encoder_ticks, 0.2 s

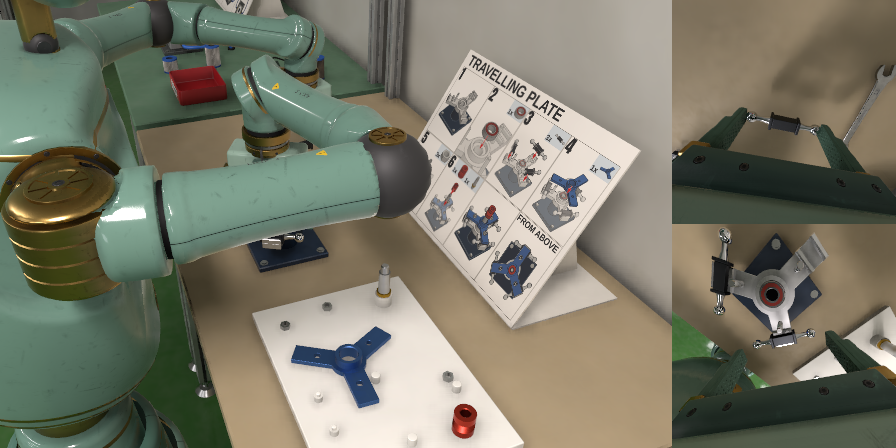R joints 102 11 -91 115 -123 107 12, 352 13 91, 0 0 -100, 85 -53 0, 110. L joints 93 54 -87 98 120 -107 -5, 513 301 52, 0 0 -100, 99 13 0, 99. Torso joints 280. Base. Camera 107 -796 640, 33 76 -56, 92 -40 0
3206,2178,1011,3361,651,3266,2181,110,3108,2667,1054,3166,3409,834,1991,99,280,0,0,2048

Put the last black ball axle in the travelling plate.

3226,2200,1024,3375,672,3276,2157,106,3147,2659,1045,3179,3448,806,2065,95,280,0,0,2048
